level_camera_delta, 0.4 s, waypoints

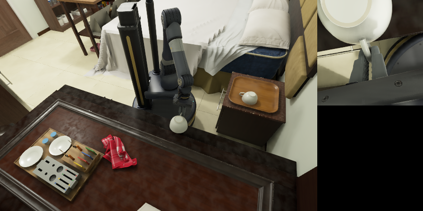R 78 816 628, -10 95 -28, -94 1 35, 8. Base. Camera 996, -6 75 65, 100 8 0

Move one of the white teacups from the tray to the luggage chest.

R440514458499509501492 B500500500
